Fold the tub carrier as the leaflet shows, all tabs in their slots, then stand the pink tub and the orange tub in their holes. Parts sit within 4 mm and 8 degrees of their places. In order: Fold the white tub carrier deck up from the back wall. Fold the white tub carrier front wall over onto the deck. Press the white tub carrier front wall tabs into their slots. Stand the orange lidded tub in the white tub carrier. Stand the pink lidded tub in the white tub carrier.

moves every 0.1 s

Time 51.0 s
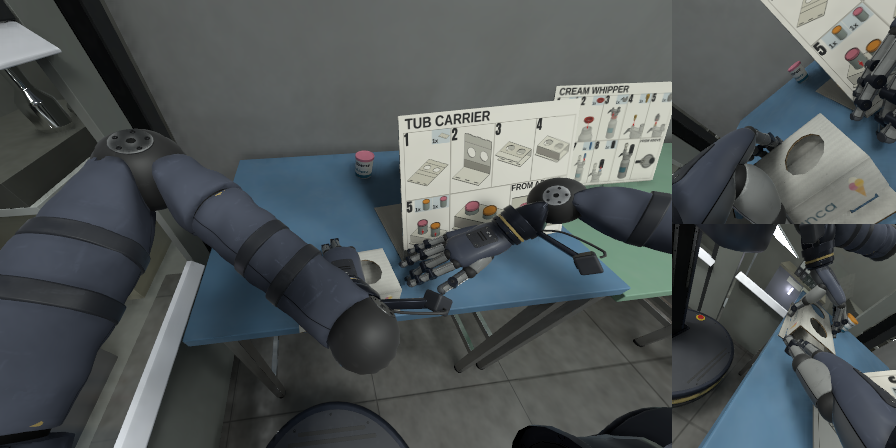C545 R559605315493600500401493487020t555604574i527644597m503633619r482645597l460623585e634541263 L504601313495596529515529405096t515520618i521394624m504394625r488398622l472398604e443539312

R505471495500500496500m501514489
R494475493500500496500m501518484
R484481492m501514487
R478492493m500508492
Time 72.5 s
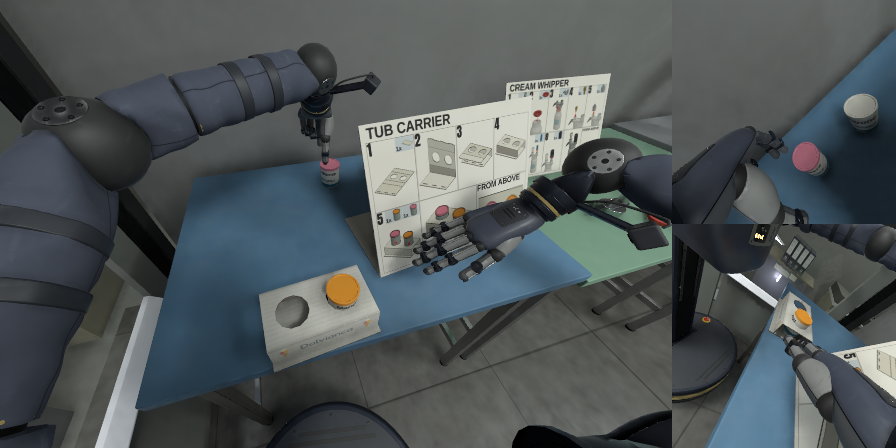C546 R562591313498600500401498487030t555604574i527644597m504653602r482645598l460623585e635542258 L493574392500600500507500400075t515498625i523409626m506408626r490460566l478461560e438531310

L507520537500511500500e537528506
L506524522501507500500e522523503
L503525507
L501515501
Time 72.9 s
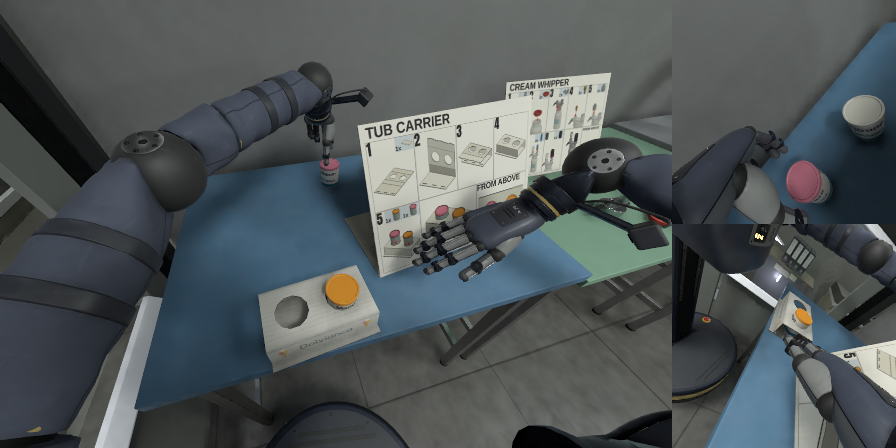C546 R562591313498600500401498487030t555604574i527644597m504653602r482645598l460623585e635542258 L494584402500600499496499400075t515498625i523409626m506408626r490460566l478461560e447540312

hold
hold
L501500499
hold
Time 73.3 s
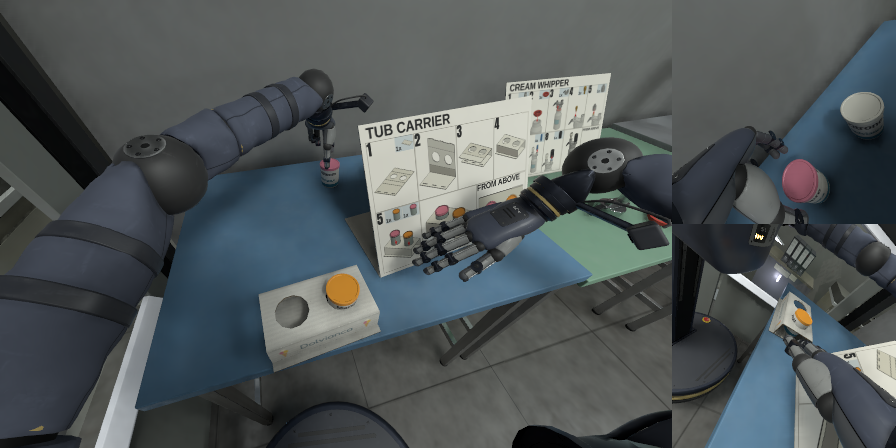C546 R562591313498600500401498487030t555604574i527644597m504653602r482645598l460623585e635542258 L495585403500600500497500400075t515498625i523409626m506408626r490460566l478461560e447541312

hold
L502506501
L504513501
L504517501
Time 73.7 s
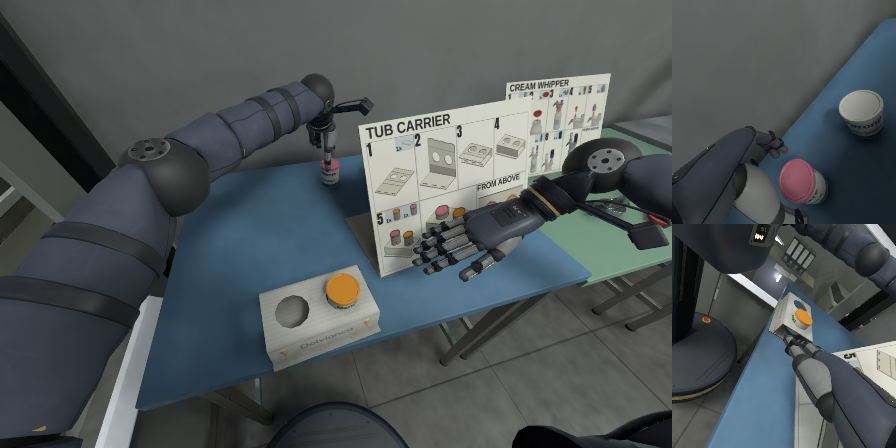C546 R562591313498600500401498487030t555604574i527644597m504653602r482645598l460623585e635542258 L495587403500600500496500400075t515498625i523409626m506408626r490460566l478461560e448543312

L501517501
L500514500
L500510499
L500506499
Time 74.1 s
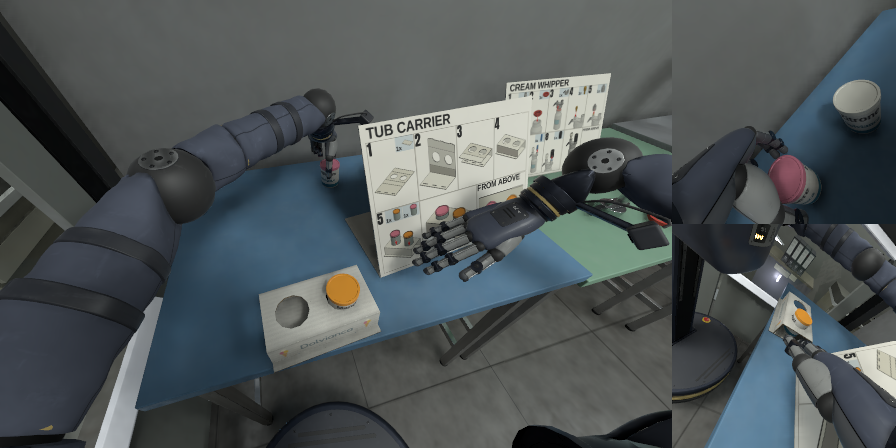C546 R562591313498600500401498487030t555604574i527644597m504653602r482645598l460623585e635542258 L496593403500600500497500400075t515498625i523409626m506408626r490460566l478461560e448546312

L500502500
hold
Lt500496500i500502500m500504500
Lt500489500i500509500m500512500
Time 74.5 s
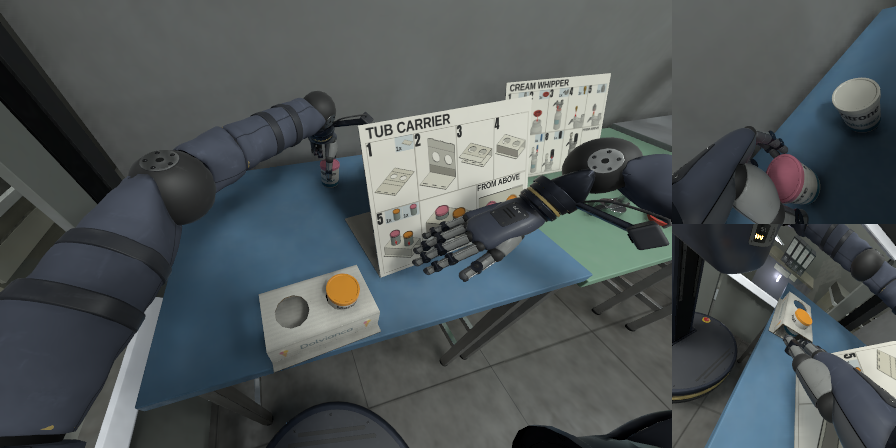C546 R562591313498600500401498487030t555604574i527644597m504653602r482645598l460623585e635542258 L496594403500600500497500400074t515498625i523409626m506409626r490460566l478461560e448546312

Lt500489500i500509500
Lt500489500i500509500m500512500
Lt500490500i500510500m500506500
Lt500496500i500509500m500506500
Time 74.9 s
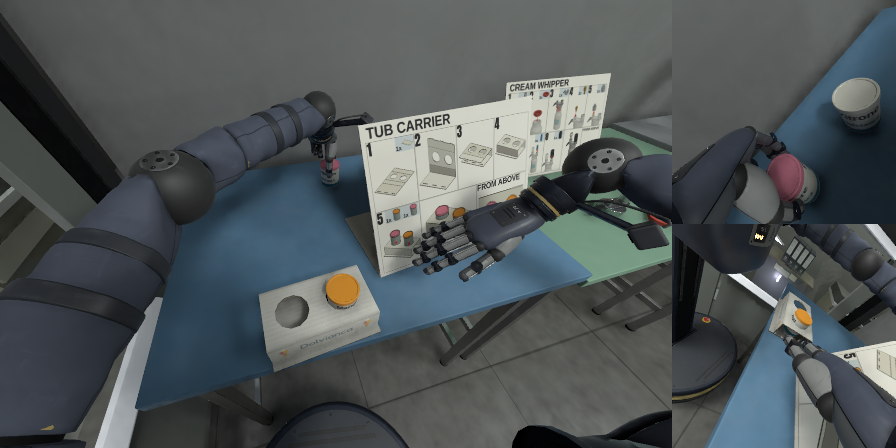C546 R562591313498600500401498487030t555604574i527644597m504653602r482645598l460623585e635542258 L496594403500600500497500400050t515486625i523421626m506421626r490460566l478461560e448546312

Li500500499m500503498
Lt501490499i500502499m500506498r500500497l500500497
Lt501482497i499504499m500507498l501500497
Lt501483497r500500497
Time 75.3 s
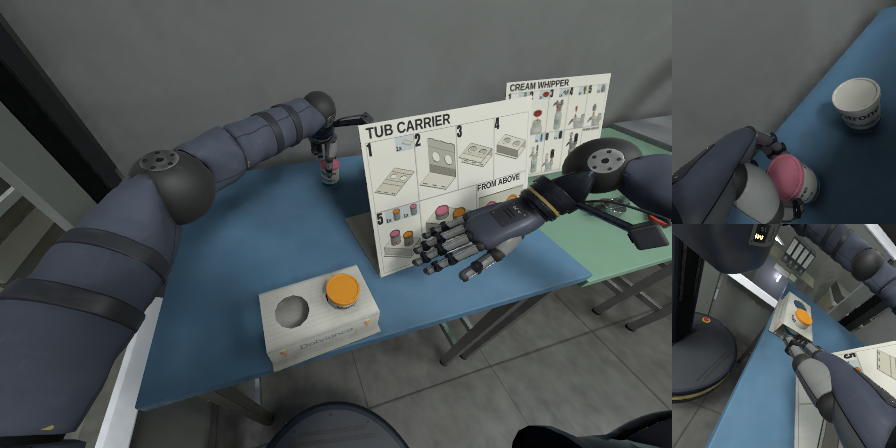C546 R562591313498600500401498487030t555604574i527644597m504653602r482645598l460623585e635542258 L496594403500600500497500400049t516485625i524422625m506422625r490460563l479461557e448546312

Lt501482497i499509499m500511498r500500497l501499498
Lt500483497m500512497l501499498
Lr500500497l500500498
Lr500500497l500500498
hold
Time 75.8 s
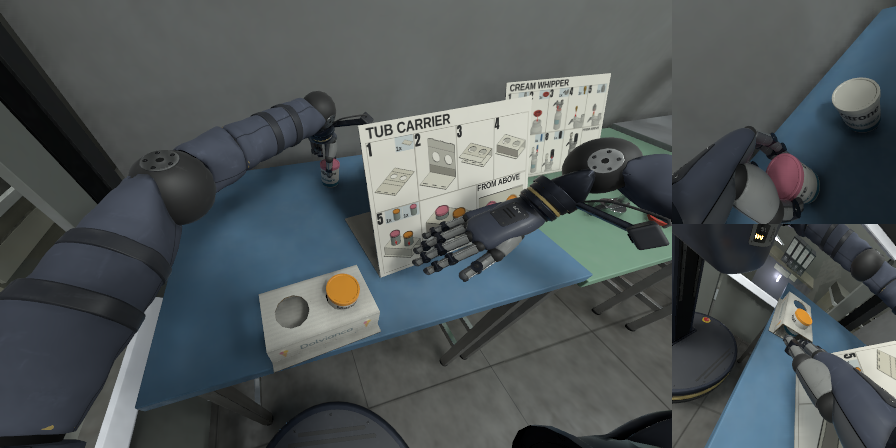C546 R562591313498600500401498487030t555604574i527644597m504653602r482645598l460623585e635542258 L496594403500600500497500400048t515485624i524422626m506422625r491460560l479460555e448546312

Lr499499498l500499498
L500498500
hold
L500499500r500499498l500499499
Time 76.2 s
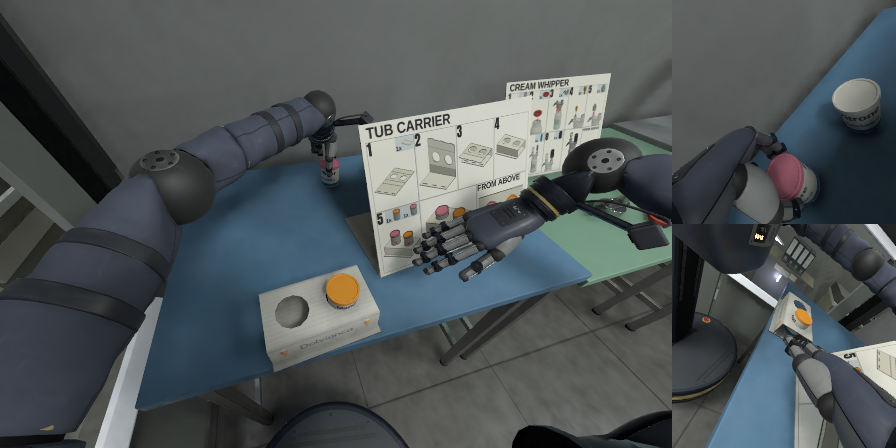C546 R562591313498600500401498487030t555604574i527644597m504653602r482645598l460623585e635542258 L496594403500600500497500400048t515485624i524422626m506423625r490458557l478459552e448546312

hold
hold
L500490500
L500479498
L498468490
